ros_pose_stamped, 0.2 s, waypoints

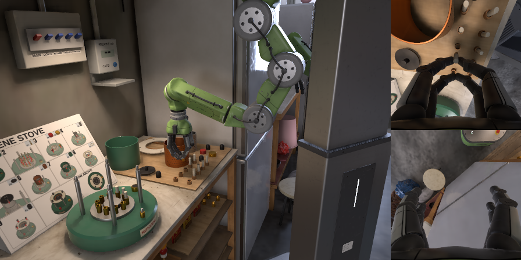R 465 -296 226, 0 0 -100, 0 100 0, 126, tips 18 -74 147, 18 74 147, -18 74 147, -18 -74 147. L 286 383 95, 0 0 -100, -67 -74 0, 2, tips 18 9 146, 18 -9 146, -18 -5 145, -18 5 145. Base. Camera -660 726 542, 87 -37 -33, -41 -91 -4
right_pose: {position: {x: 0.4655, y: -0.2958, z: 0.2258}, orientation: {x: 0.000, y: -1.000, z: 0.000, w: 0.001}}
right_gripper: {position: 0.1261}
right_thumb: {thumb_x: 0.0184, thumb_y: -0.0738, thumb_z: 0.1467}
right_index: {index_x: 0.0184, index_y: 0.0736, index_z: 0.1467}
right_middle: {middle_x: -0.0184, middle_y: 0.0736, middle_z: 0.1467}
right_ring: {ring_x: -0.0184, ring_y: -0.0737, ring_z: 0.1467}
left_pose: {position: {x: 0.2861, y: 0.3829, z: 0.0952}, orientation: {x: 0.934, y: -0.358, z: 0.001, w: 0.002}}
left_gripper: {position: 0.0021}
left_thumb: {thumb_x: 0.0184, thumb_y: 0.0086, thumb_z: 0.1461}
left_index: {index_x: 0.0184, index_y: -0.0095, index_z: 0.1463}
left_middle: {middle_x: -0.0184, middle_y: -0.0048, middle_z: 0.1448}
left_ring: {ring_x: -0.0184, ring_y: 0.0048, ring_z: 0.1448}
base: {forward: 0.0000, left: 0.0000, turn_left: 0.000}

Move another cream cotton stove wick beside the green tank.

right_pose: {position: {x: 0.4655, y: -0.2958, z: 0.2258}, orientation: {x: 0.000, y: -1.000, z: 0.001, w: 0.001}}
left_pose: {position: {x: 0.2734, y: 0.4108, z: 0.1298}, orientation: {x: 0.927, y: -0.374, z: 0.001, w: 0.002}}
left_gripper: {position: 0.0000}
left_thumb: {thumb_x: 0.0184, thumb_y: -0.0146, thumb_z: 0.1328}
left_index: {index_x: 0.0184, index_y: 0.0242, index_z: 0.1249}
left_middle: {middle_x: -0.0184, middle_y: 0.0249, middle_z: 0.1249}
left_ring: {ring_x: -0.0184, ring_y: -0.0248, ring_z: 0.1249}
base: {forward: 0.0000, left: 0.0002, turn_left: 0.000}
